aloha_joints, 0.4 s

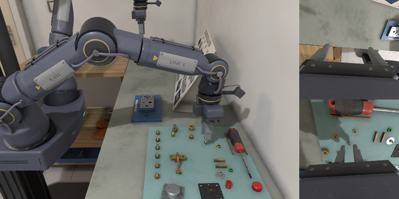R joints -8 62 -7 48 -15 72 2, 650 -166 903, 0 0 -100, 13 -99 0, 22. L joints 12 11 -6 80 -18 83 -16, 423 415 1102, 0 0 -100, 0 -100 0, 110. Torso joints 505. Base. Camera 498 -761 1350, -4 88 -47, 100 2 -4
[0.211, 0.194, -0.096, 1.394, -0.316, 1.453, -0.284, 1.00, -0.145, 1.075, -0.120, 0.845, -0.257, 1.263, 0.034, 0.20, 0.505, 0.000, 0.000, 0.000]

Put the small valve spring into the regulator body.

[0.211, 0.194, -0.096, 1.393, -0.316, 1.453, -0.283, 1.00, -0.138, 1.088, -0.121, 0.853, -0.257, 1.242, 0.032, 0.20, 0.505, 0.000, 0.000, 0.000]
